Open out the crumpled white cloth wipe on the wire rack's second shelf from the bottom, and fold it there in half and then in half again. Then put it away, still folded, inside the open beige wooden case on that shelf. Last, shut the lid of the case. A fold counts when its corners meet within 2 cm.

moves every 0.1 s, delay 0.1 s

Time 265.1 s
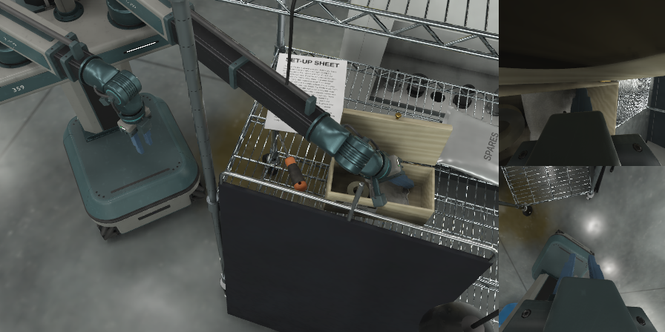C558 R425763427500600500443500418024e404700440 L595745382570571509571430496000e534700395

L487497500496502499500
L493498500
hold
hold
hold
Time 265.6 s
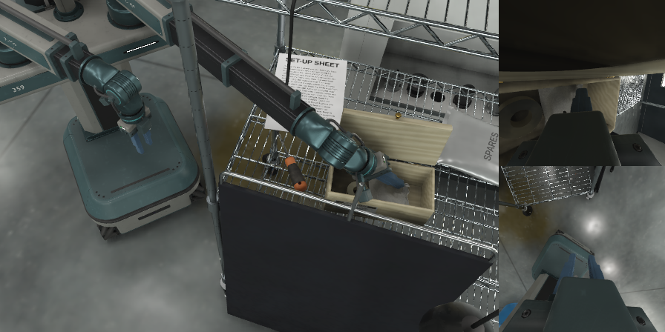C558 R425763427500600500443500418024e404700440 L590744382572569503569428498000e528700399

L506498502502499500500
L513498502505498501500
L520500502506497502500
L522502502505497503500
L518506502504498506500
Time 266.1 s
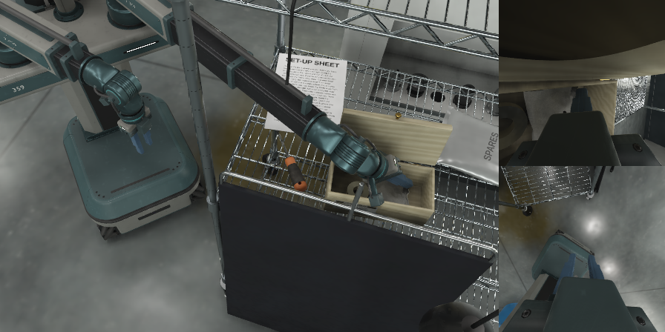C558 R425763427500600500443500418024e404700440 L596745383570570510571430496000e534700395

L510509502502499508500
L504507501500500507500
L500505501499500505500
L497502501500500503500
L495499502
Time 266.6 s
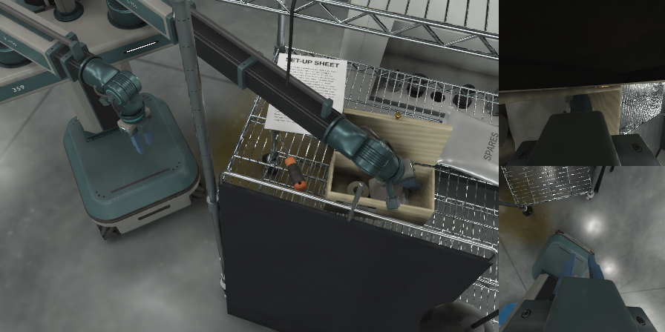C558 R425763427500600500443500418024e404700440 L601749383562578513579438495000e544700393

L494496502500500499500
L495494502501499498500
L495494502501499498500
L495495502501500498500
L495496502501500499500
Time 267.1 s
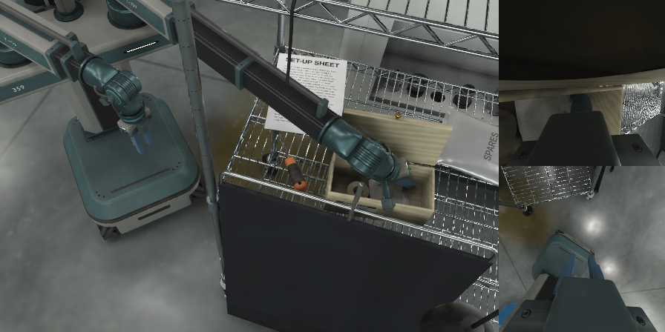C558 R425763427500600500443500418024e404700440 L598748384563576514577437495000e542700393

L495498502
L495500502500500502500
L496502502500500503500
L498503501500500504500
L498503501499500504500
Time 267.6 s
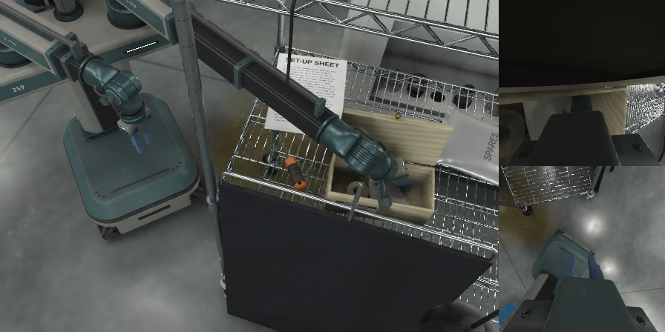C558 R425763427500600500443500418024e404700440 L596749385561578515579439494000e540700394

L499502501499500503500
L499501501499500502500
hold
hold
hold
L499499500500499501500
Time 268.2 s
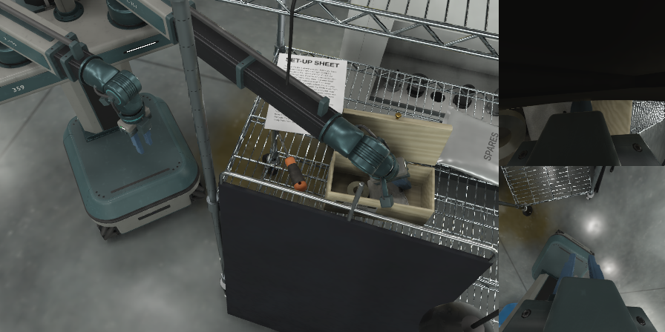C558 R425763427500600500443500418024e404700440 L596751385558580514581442495000e542700394

L499500500500499502500
L499500500
L499499500
L499494500500500496500
L499488500501500492500
